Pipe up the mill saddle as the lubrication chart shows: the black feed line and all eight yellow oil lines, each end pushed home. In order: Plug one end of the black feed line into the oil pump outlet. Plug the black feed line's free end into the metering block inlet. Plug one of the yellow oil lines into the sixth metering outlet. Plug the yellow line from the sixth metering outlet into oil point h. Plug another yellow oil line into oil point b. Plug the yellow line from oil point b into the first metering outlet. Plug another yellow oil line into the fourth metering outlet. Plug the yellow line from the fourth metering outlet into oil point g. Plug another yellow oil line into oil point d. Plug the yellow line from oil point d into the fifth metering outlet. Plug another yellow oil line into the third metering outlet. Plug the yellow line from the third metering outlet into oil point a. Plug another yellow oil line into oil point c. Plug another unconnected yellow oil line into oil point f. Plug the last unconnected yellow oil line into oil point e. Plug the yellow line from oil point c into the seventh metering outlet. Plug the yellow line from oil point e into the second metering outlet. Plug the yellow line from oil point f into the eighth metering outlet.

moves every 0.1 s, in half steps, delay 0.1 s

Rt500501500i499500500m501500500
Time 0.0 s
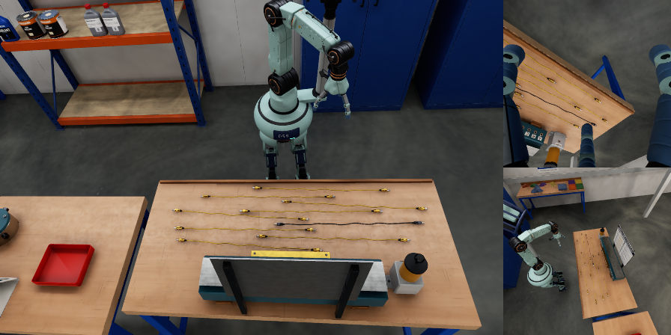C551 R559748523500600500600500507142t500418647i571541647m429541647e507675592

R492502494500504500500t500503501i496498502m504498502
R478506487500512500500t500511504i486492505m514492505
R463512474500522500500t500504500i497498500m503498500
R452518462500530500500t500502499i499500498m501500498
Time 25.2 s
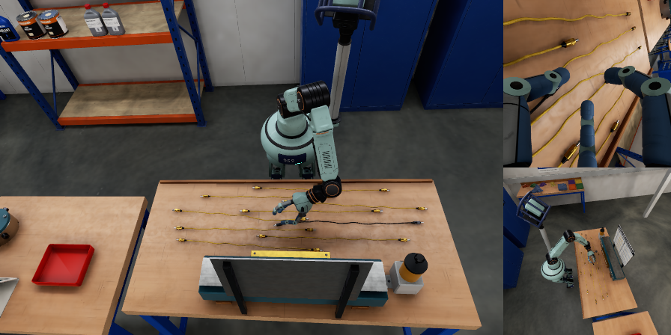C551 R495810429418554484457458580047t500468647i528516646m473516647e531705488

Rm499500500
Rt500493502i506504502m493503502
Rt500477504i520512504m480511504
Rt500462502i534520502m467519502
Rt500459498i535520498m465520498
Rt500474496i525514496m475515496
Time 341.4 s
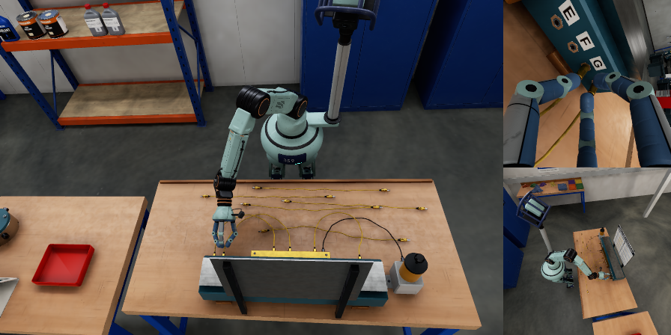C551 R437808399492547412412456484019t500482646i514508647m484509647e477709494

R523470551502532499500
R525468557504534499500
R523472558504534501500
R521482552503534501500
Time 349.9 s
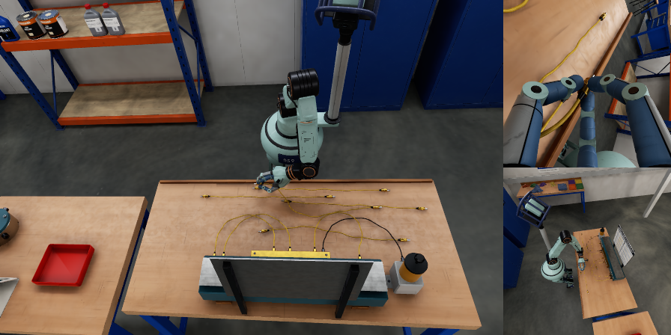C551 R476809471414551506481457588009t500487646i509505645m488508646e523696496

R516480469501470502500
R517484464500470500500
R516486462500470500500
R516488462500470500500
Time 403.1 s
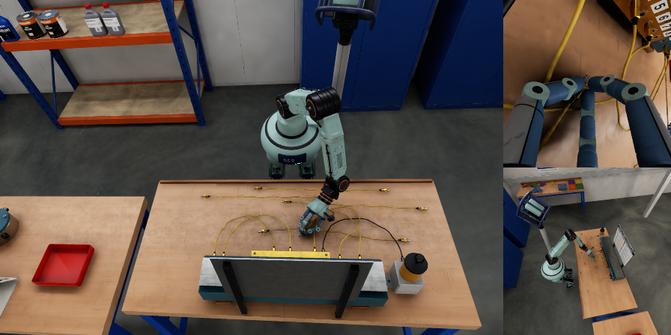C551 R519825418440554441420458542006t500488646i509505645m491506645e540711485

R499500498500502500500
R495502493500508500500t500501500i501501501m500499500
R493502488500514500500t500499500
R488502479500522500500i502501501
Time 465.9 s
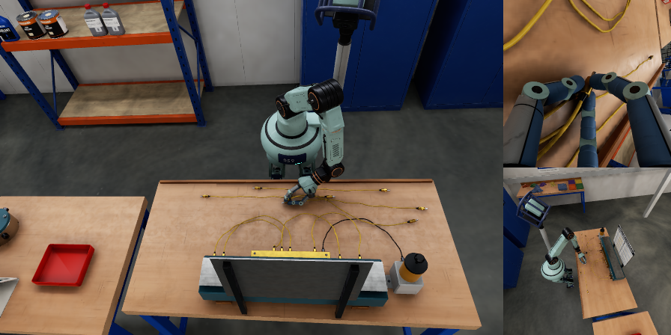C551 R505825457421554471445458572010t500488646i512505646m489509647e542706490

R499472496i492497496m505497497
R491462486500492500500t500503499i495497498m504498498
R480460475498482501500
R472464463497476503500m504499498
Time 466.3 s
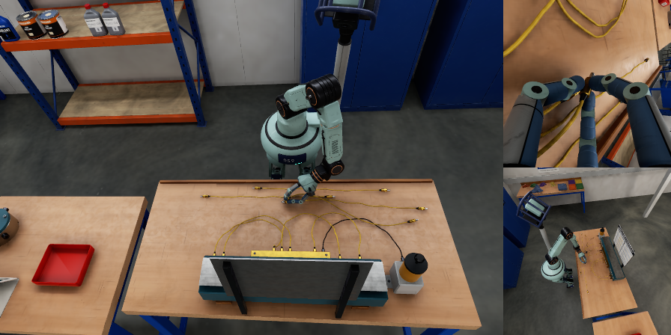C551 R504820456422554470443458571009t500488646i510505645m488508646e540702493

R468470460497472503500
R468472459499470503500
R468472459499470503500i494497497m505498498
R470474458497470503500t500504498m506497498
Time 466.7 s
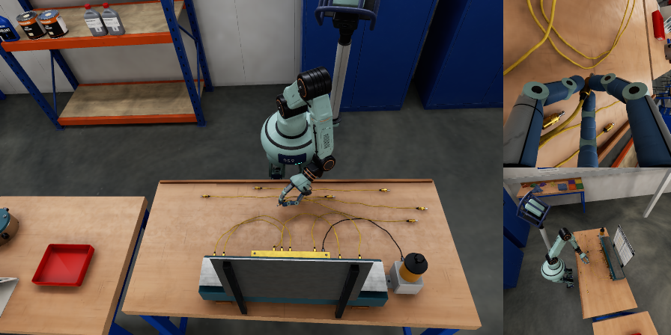C551 R498813447429552454431458559009t500488646i510505645m489509646e531696497

R476478458497472503500i494496497
R489484457494472500500
R504492458490472495500
R518502462489472493500i495498497m505498497
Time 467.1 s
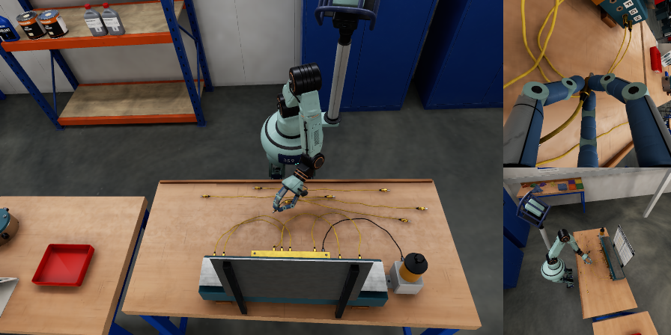C551 R493808437439550438421458544009t500488646i510504645m489509647e524693500

R524506461490474491500i496499498m504498498
R526510461490474491500t500503499
R526512461488472491500i494497497m505497498
R527512458488472490500t501504498
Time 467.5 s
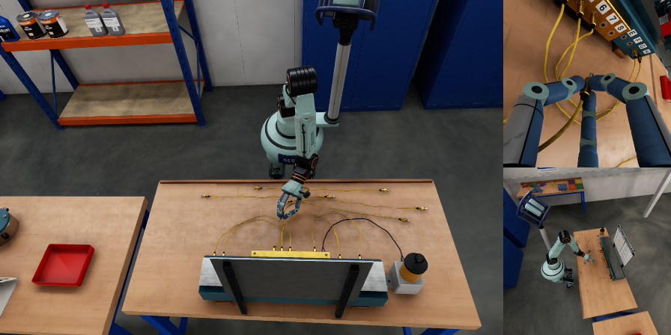C551 R498809428456548424411465530009t500488646i510505646m489509647e521695498

R527510456490474489500
R527510456490474491500t500503498i496498498
R525508459488472491500m504498498
R523508459488472491500i495497498
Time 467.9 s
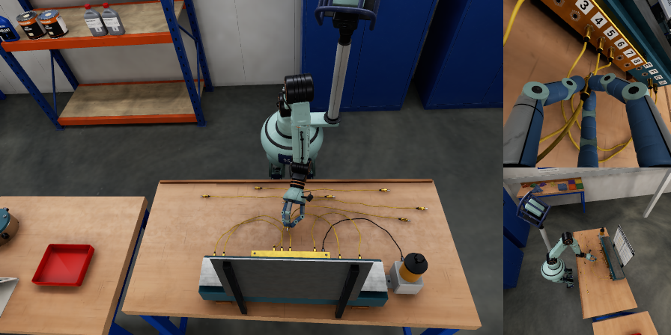C551 R505811418475544414405474514009t500488646i510504645m489509647e518699492

R523508458488474491500t501504499i494497497m505497497
R522510456490474491500
R517510453490476491500
R507510455493486494500i496499498
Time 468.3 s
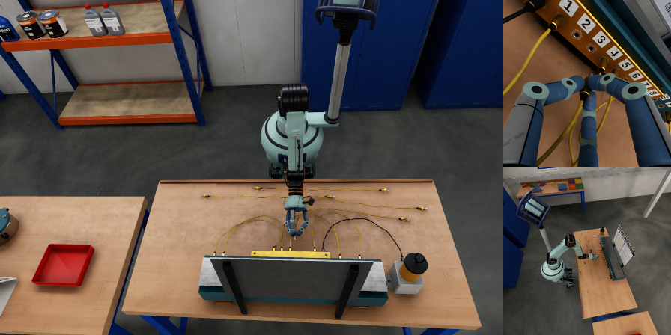C551 R510813409496538407402480496009t500488646i510504645m489509646e514704487

R500510460t500503499i497499499m503497499
R498510467t500502499i498500499m502497499
R498506477m503495498
R498504488t500501499i498500499m502496498
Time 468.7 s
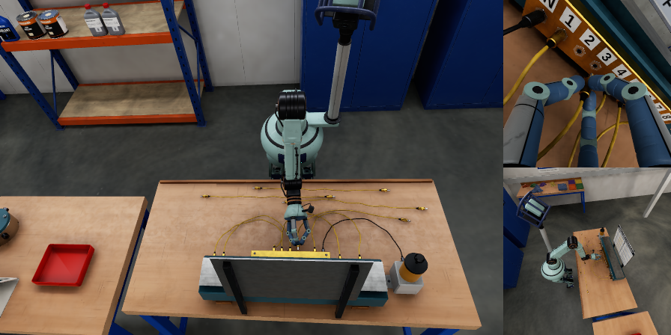C551 R511815400502535406402482491009t500488646i510504646m489509647e512709483

Rt500501500i499501500m502496499
Rm502497499
Rt500503499i497499499m504496498
Ri498499499m504497498
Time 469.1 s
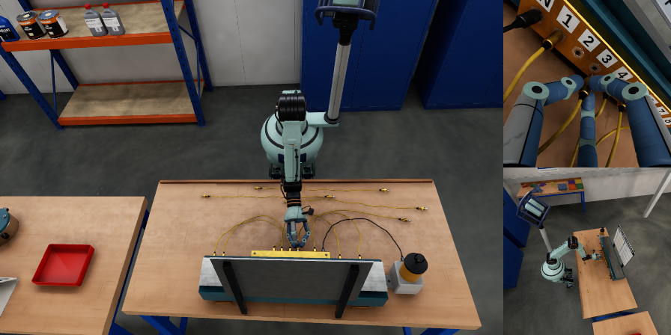C551 R511815398502535406402482491010t500487647i510505646m488508647e511710482

R499500498498498501500t500502499i499500500m503497499
R499500492492496501500m502498499
R499502485485492501500
R498500484489494500500i500501500
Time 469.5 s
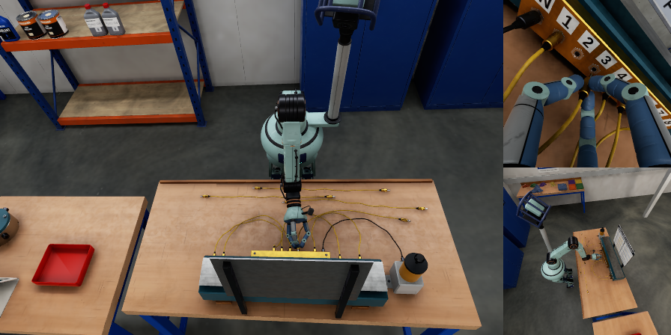C551 R511815398503533406402482490010t500487647i509505646m488508647e511711481

R500498487496498499500
R500500494
Rm502498499
R499500498
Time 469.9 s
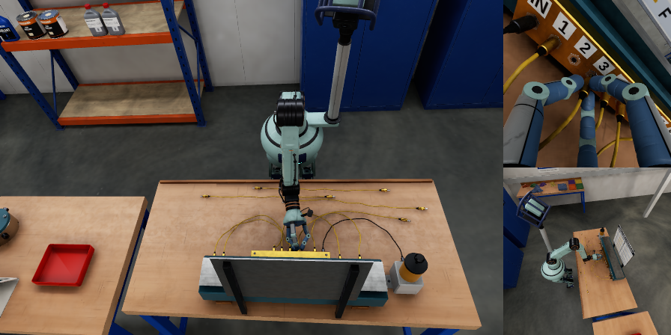C551 R511815395506528404402481489010t500487647i510506646m488508647e510714479

hold
Ri499499499m503497498
R501500497t500505498i496497498m506496497
R501500496i495497497m507495496
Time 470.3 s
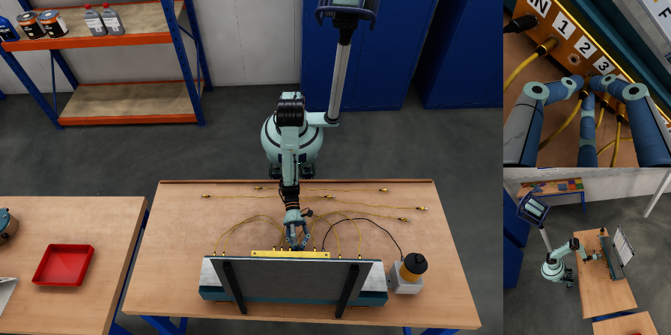C551 R511815395506528404402481489010t500487647i510506646m488508647e510714479

R498500494t500507497i494496497m508494496
R497500492t500507497i493496497m509494495
R499500492t500508496i492495496m511493494
R499500492t500509495i491495495m512493493
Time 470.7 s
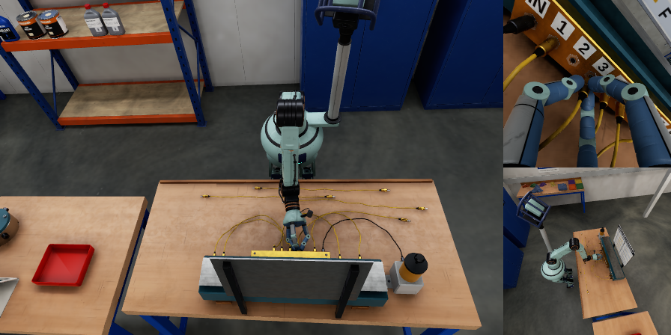C551 R511815394506528404402481489008t500487647i508505645m488507647e510714479

R499500492t500510495i491495494m513492493
R501502491
R502502493
hold
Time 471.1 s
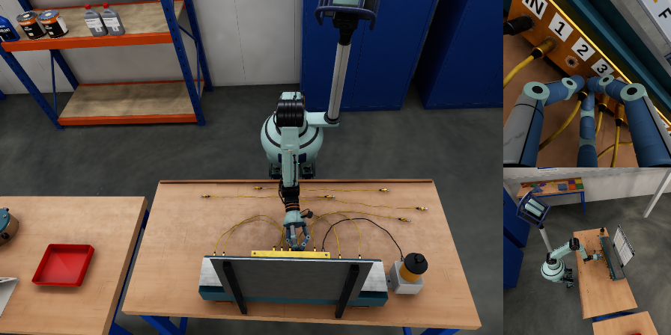C551 R511815393506528404402481489007t500488646i507504645m489507646e510714479

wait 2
Rt500509496i493496496m512493494
R499500498t500503498i498499499m506496497
R500502506494502500500t500497500i505503502m499500500
R502506516487504500500t500496500i507504502m497501500
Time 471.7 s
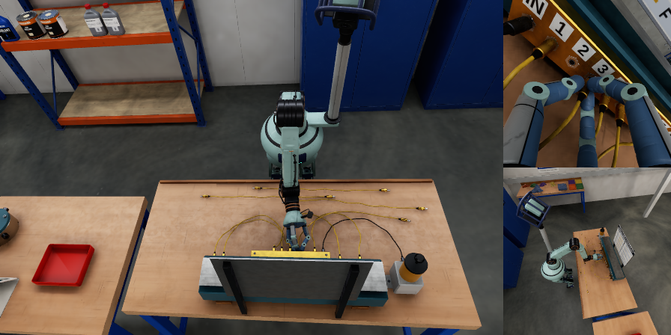C551 R511815393506528404402481489007t500487646i508504645m488507647e510714479

R503508525484506502500t500496500i507505502m496502500
R503506525484508502500i504503501
R502504516t500499500m498501500
hold
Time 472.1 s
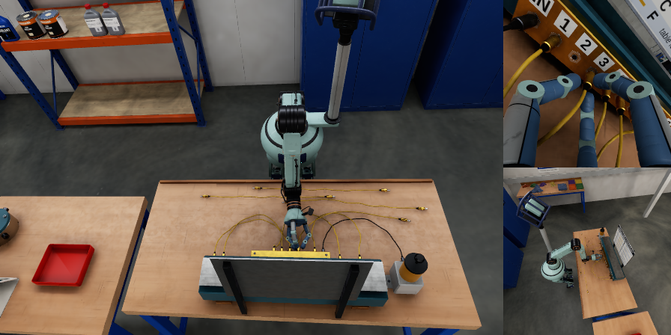C551 R511816398501518402402480495019t500482646i515509647m485509647e511719475

R500500500498500501500
R500500500
hold
Rt500505500i495497499m504498500
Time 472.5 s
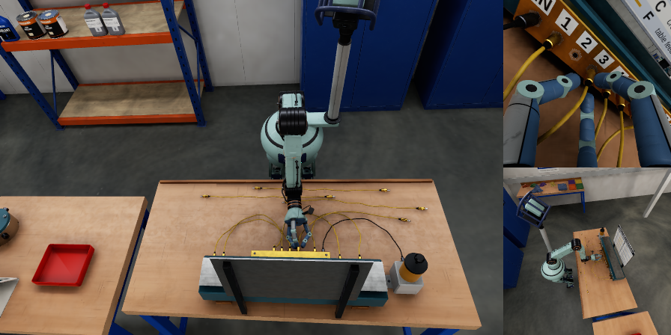C551 R511816398501516401402479496020t500482646i515509647m485509646e512720475

R500498500
Rt500505500i495497500m504498500
Rt500501500i500499500m501499500
Rt500504499i496497498m505497498
R501498496t500502500i498499500m502499500
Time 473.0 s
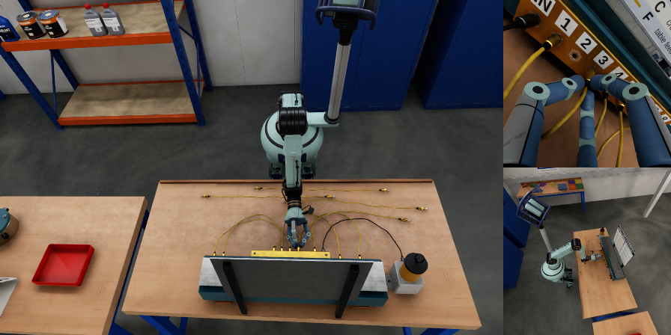C551 R511816398501516401402479496009t500488646i511506647m488507647e512720475

R500498494t500502499i496498498m503498498
R499498492t500499501i501501501m499501501
R497500492t500503499i497499499m503498499
R497500491t500504498i496498498m505497498
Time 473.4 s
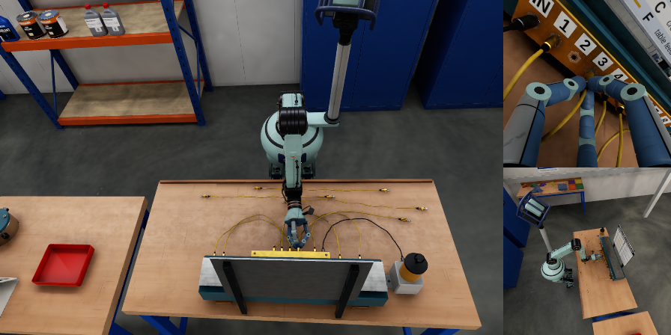C551 R511816398501516401402479496004t500490646i508504645m491505645e512720475

R498500488t500505498i495497497m506497497
R499500485
R500502483
R501502480
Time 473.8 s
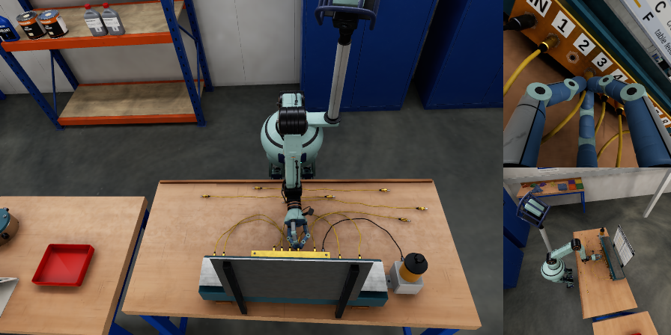C551 R511816397501516401402479496003t500490646i507504645m491505645e511720475

R501502480
hold
R500502483
hold
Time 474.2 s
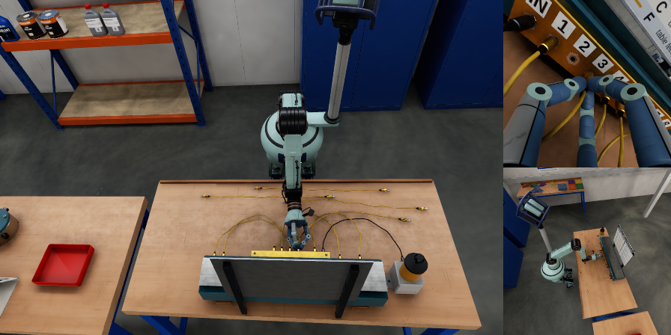C551 R511816396501516401402479496003t500490646i508504645m491505645e512720475

hold
R499502481
R498502477
hold
hold
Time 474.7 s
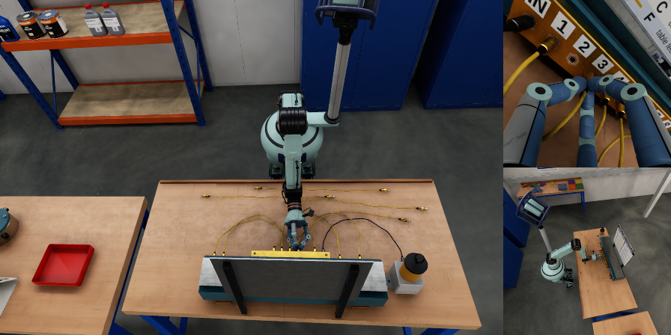C551 R511816396501516401402479496003t500490646i508504645m491505645e512720475

R501502478
R500502477
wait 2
R500500489
R501500502
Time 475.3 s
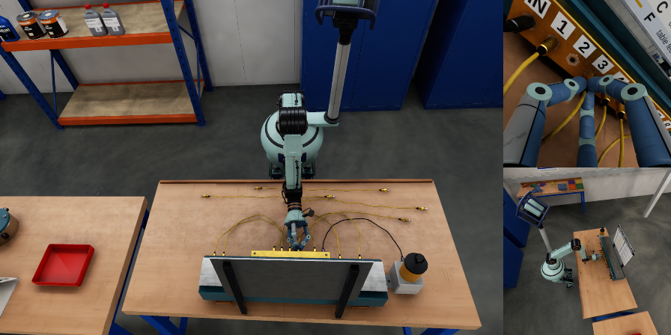C551 R511816395501517401402479496003t500491646i508504645m491505645e512720475

R502502506
R503502508
R502500510
Rt500503498i495497498m505496497
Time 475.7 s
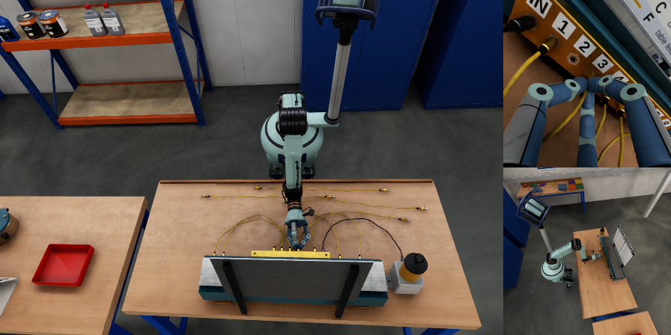C551 R511816396501516401402479496001t500492646i507504645m492505645e512720475

R501500508t500503499i497498499m504497498
hold
Rt500503499m503498499
Rt500502499i498499500m503499499
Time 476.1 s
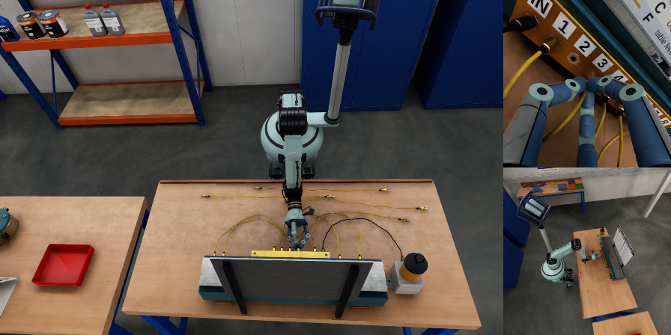C551 R511816397501516401402479496001t500491646i507504645m492504646e512720475

Ri499499500m502499499
Rt500499499i501501500m500500499
Rt500495500i505503501m496502500
Rt500493500i508505501m494503500
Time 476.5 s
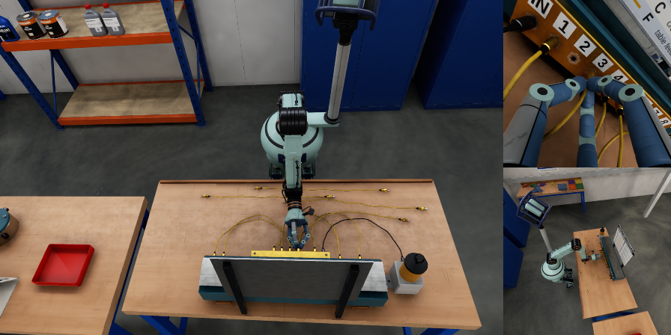C551 R511816397501516401402479496002t500491647i507504646m492505646e512720475

Rt500493501m494503501
Rt500496500
hold
hold
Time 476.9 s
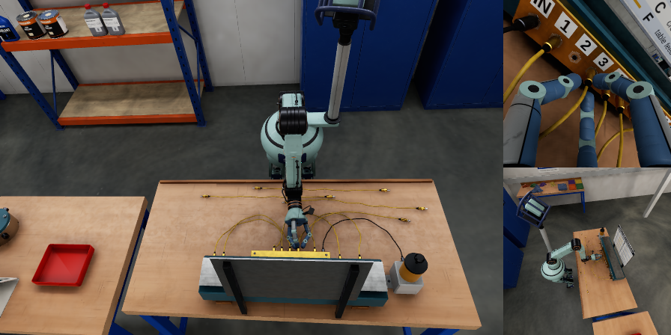C551 R511816398501516401402479496018t500483647i515508647m486508647e512720475

R501498502
R505488513
R506476523
R506462528
R504450524
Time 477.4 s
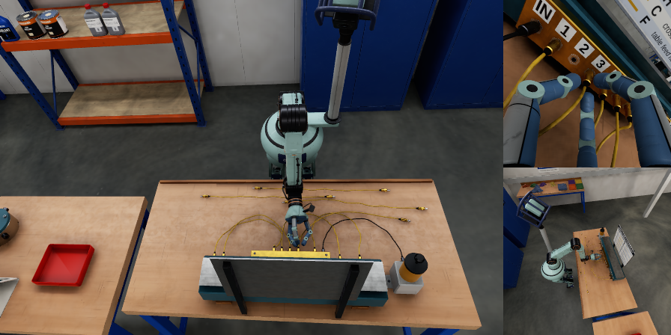C551 R512813400501516401402479496019t500483647i515509647m485509647e512717477

R503438520
R505434519
R513456517501494504500
R524484513505486507500
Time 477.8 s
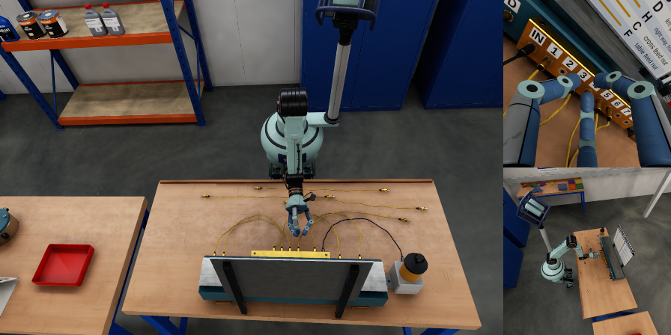C551 R513800405501516401402479496019t500483647i515509647m485509647e513705486

R539496513509480512500
R552496519512474515500
R559492521513472517500
R559494521513472517500
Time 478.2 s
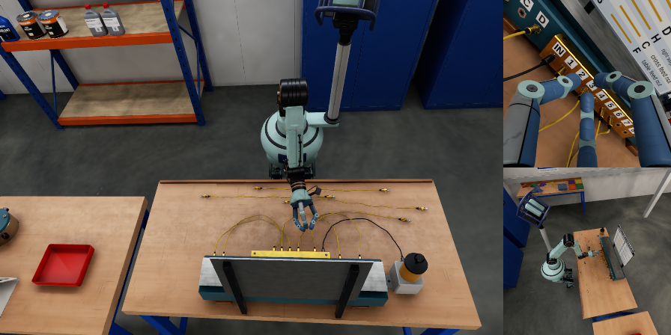C551 R522798409513522403406472481019t500483647i515509647m485509647e514700492

R557496517513470517500
R557498515511470519500t500499500i501500500m499501500
R559496515511470519500
R557494517513472517500
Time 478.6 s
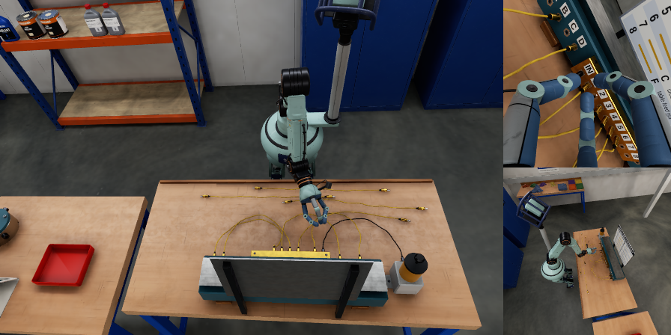C551 R535797413529534410417462459019t500483647i515509647m485509647e516694498

R556494520514472516500
R557496522513470517500
R564502519509470514500
R574510516510468511500
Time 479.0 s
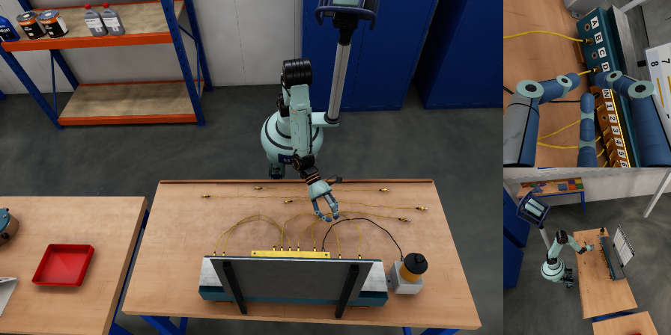C551 R548797418542546422434457439021t500482647i516509647m484509647e518689505

R583518510507466508500
R588522508507466506500
R593518509507466506500
R595512510507466506500
